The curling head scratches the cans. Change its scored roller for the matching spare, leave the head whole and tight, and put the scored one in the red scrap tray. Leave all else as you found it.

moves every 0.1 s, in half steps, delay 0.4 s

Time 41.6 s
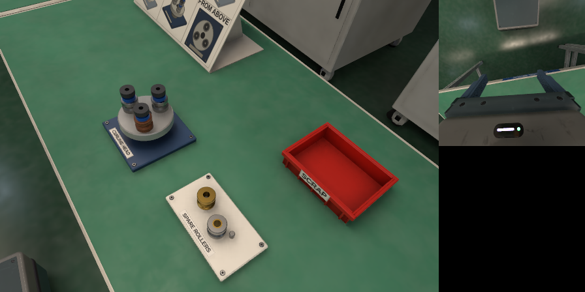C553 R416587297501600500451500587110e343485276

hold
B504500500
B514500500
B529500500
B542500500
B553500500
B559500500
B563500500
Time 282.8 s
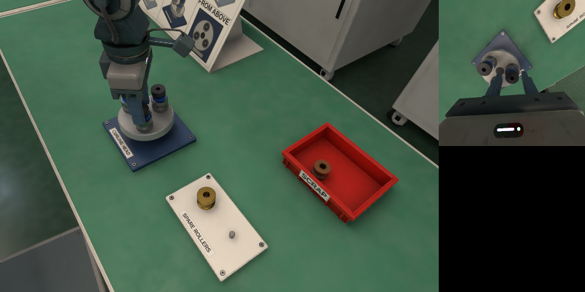C553 R472607351500600501500501400042e394505355

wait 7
R500500500500492500494e499506508
R502500500500476500500e498508512
R500500500500446500500
R500500500500420500500
R500500498500404500500
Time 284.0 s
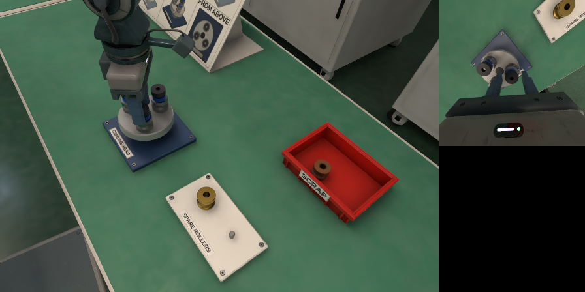C553 R472607351500600501500501400041e394505355

R500500500500400500500
R498500500500412500500e516476454
R500498500500432500500
R500498500500462500500
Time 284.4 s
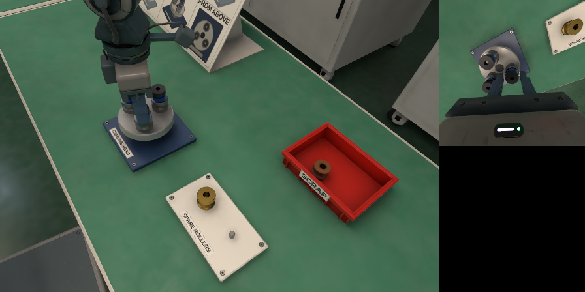C553 R471607351499600500543501409036e396502351

R500500502500486500500
hold
R500500498500502500503
hold
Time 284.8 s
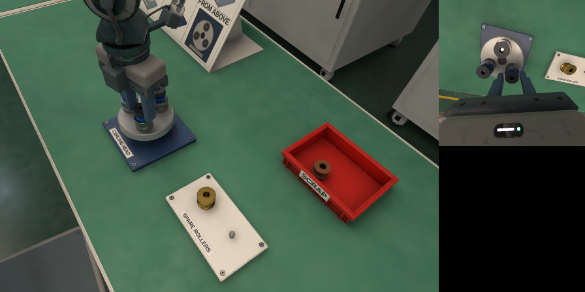C553 R471607351499600500585500448036e399498344

R500500500500500500495
R500500500500500500461
hold
hold
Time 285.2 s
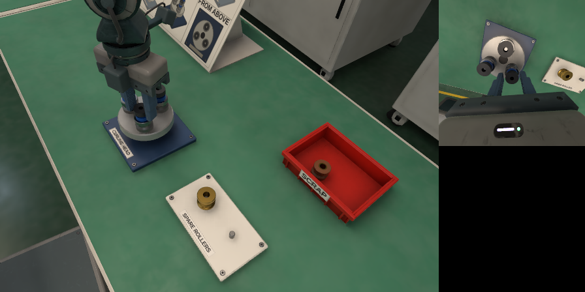C553 R471607351500600500586500449039e399498344

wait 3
R500500500500506500500
R500500500500512500500
R500500500500516500500
R500500500500518500500
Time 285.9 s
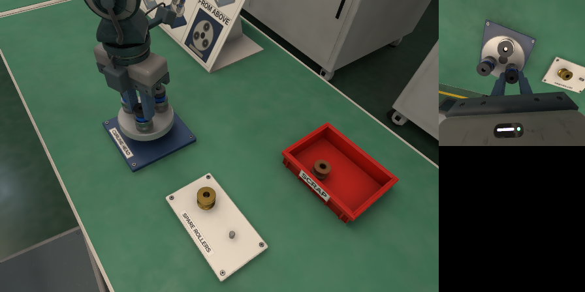C553 R471607351500600500586500450027e399498344

R500500500500514500500
R500500500500510500500
R500500500500508500500
R500500500500508500500
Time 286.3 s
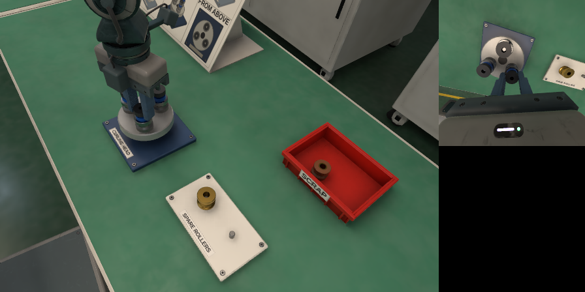C553 R471607351499600500582500443027e398499345

R500500500500508500500
R500500500500508500500
R500500500500510500500
R500500500500514500500
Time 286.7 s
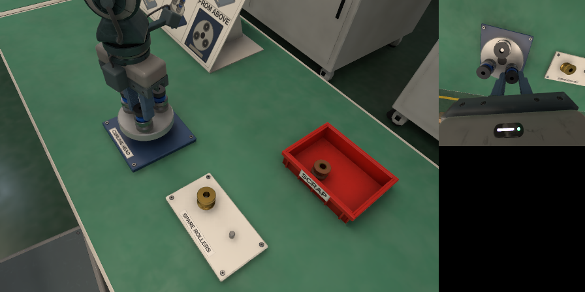C553 R471607351499600500579500439027e398499345

R500500500500516500500
R500500500500518500500
R500500500500516500500
R500500500500516500500
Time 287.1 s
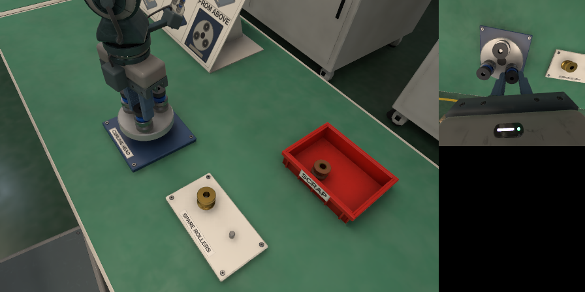C553 R471607351499600500575500434027e398499346

R500500498500516500500
R500500498500516500500
R500500500500516500500
R500500500500516500500
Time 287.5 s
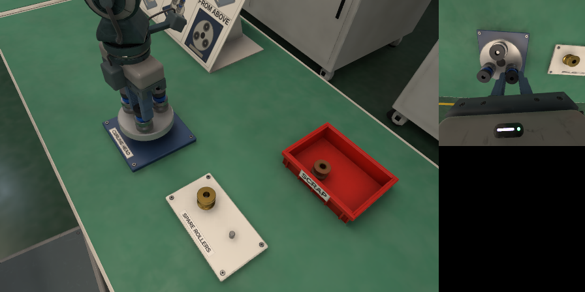C553 R471607351499600500568500426027e397500347

R500500500500516500500
R500500500500516500500
R500500500500516500500
R500500500500516500500
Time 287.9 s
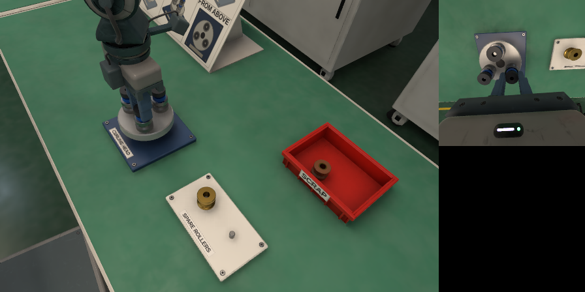C553 R471607351499600500560500420026e397501348

R500500500500512500500
hold
hold
R500500500500504500515
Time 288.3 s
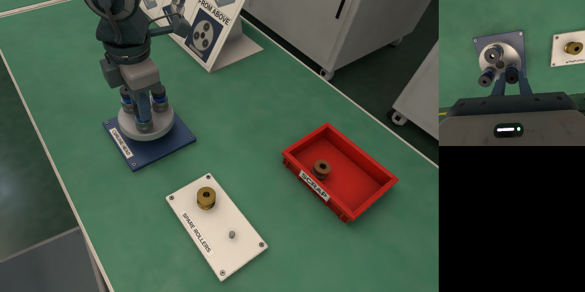C553 R471607351499600500552500415026e397501349

R500500500500504500514
hold
hold
hold
hold
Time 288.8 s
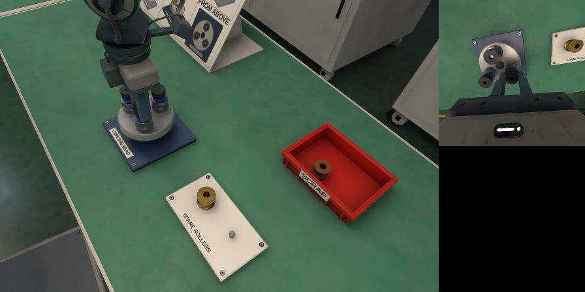C553 R471607351499600500550500414041e397501350

R500484500
R498464500500500500510
R496444497
R492432497500500500523
R482428489
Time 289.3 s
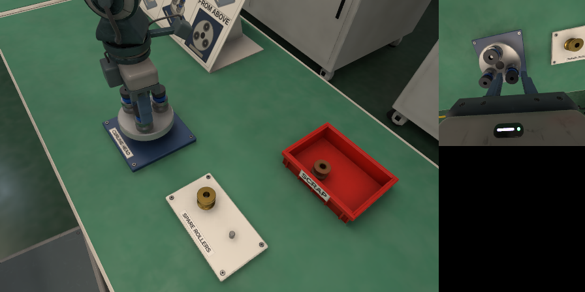C553 R471607351499600500549500413040e396501349

R467430480500500500527
R452436468
R441444462500500500514
R447460465500500502500e454470418
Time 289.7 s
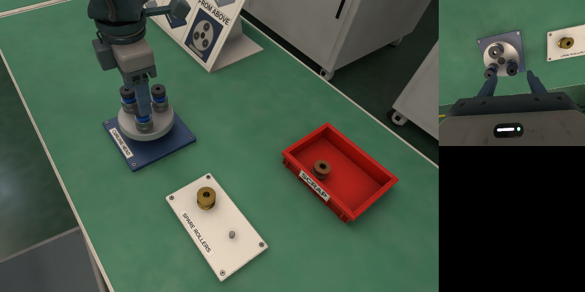C553 R470594351500600500549500413068e390496342

R458476473e460488461
R478488486
R490496496
hold
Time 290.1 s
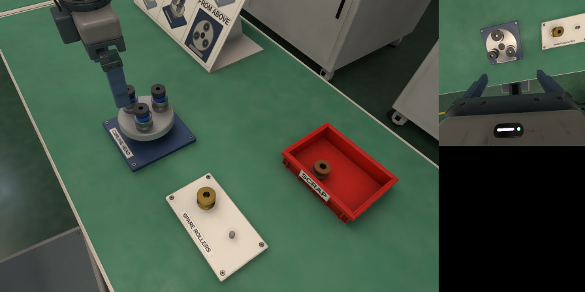C553 R460582344500600501550501413110e380488324

hold
hold
hold
hold
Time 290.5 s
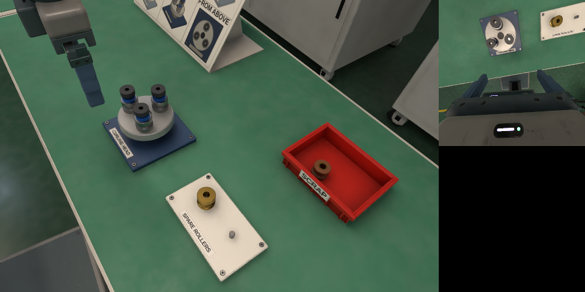C553 R456579342499600500549501413110e376488323

hold
hold
hold
hold
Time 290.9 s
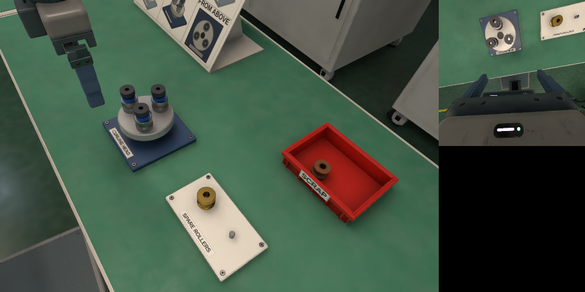C553 R456579342499600500549501413110e376488323

hold
hold
hold
hold
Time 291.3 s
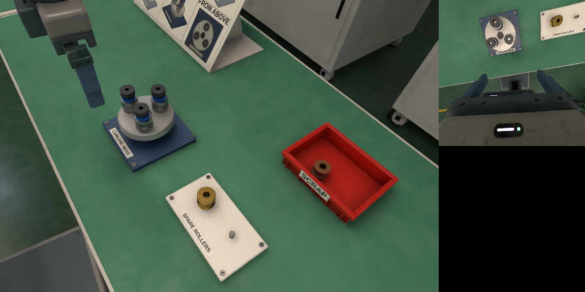C553 R456579342499600500549501413110e376488323

hold
hold
hold
hold
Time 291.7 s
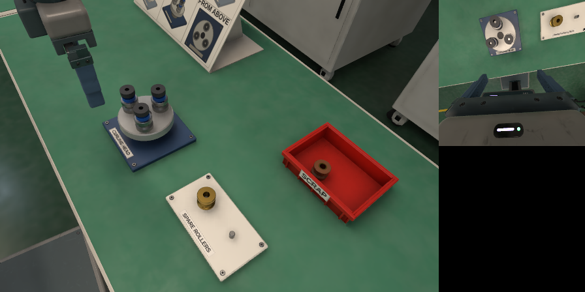C553 R456579342499600500549501413110e376488323

done
